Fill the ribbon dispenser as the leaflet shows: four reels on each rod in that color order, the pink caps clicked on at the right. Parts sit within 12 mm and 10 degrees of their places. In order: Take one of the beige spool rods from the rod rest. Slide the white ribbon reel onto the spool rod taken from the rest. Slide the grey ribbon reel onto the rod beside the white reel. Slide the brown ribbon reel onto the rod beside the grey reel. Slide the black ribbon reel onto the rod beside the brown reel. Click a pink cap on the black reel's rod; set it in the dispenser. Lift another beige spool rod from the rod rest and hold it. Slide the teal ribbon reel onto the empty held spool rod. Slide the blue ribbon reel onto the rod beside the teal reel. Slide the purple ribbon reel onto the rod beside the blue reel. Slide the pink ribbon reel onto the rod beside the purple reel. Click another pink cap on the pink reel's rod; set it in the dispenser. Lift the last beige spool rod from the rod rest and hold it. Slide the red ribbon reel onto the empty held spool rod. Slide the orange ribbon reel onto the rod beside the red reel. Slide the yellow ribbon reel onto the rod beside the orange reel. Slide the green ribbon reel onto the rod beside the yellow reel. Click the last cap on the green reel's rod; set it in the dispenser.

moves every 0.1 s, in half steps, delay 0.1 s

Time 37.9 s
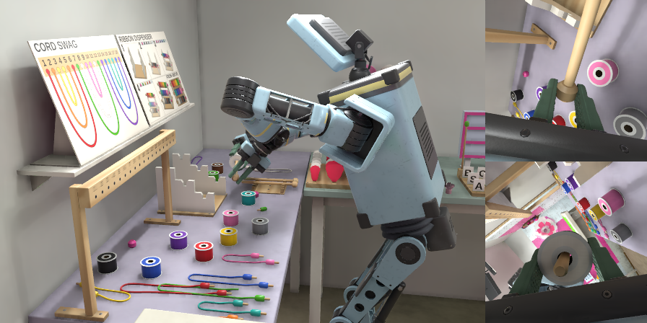C516 R492621673466520408541591505057e583605752 L491625633433574496574567503024e498545575

hold
R500500500500500500517
hold
hold
hold
R502500517
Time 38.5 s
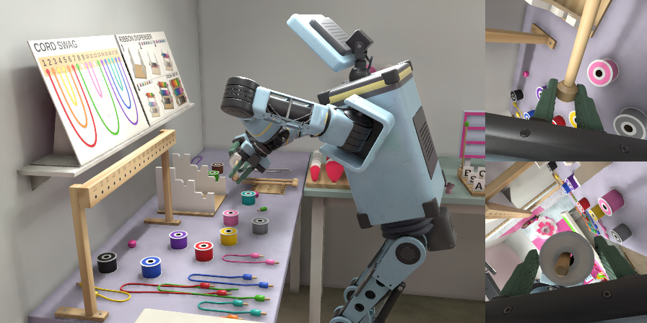C516 R492621673466520408541591505074e583605752 L491625633433574496574567503024e498545575

R502498550
R505496578
R509494591501498502500
R531494585513490503500
R561490570532480506500e534444546
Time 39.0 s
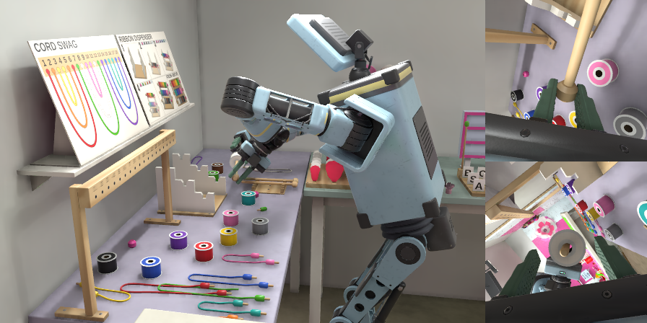C516 R494620691467521408540591507074e587604756 L491625633433574496574567502024e498545575

R589488558546472508500e543426555
R606488557554466509500
R612490559558464509500
R611484561560462508500
R611486561558462509500
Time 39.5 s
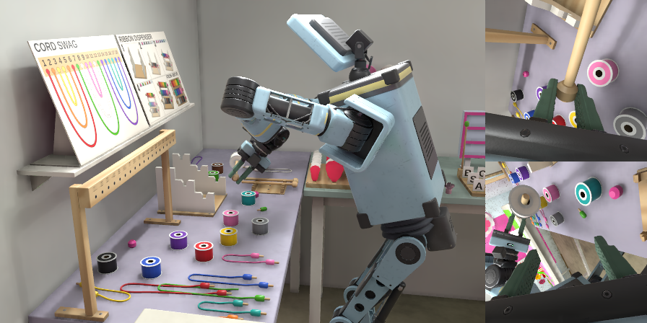C516 R520617708488560421523579556074e600586769 L491625633433574496574567502024e498545575

R610486564558462509500
R609484567558462509500
R607482568558462509500e566448516
R605480568560464508500
R603478568560464508500
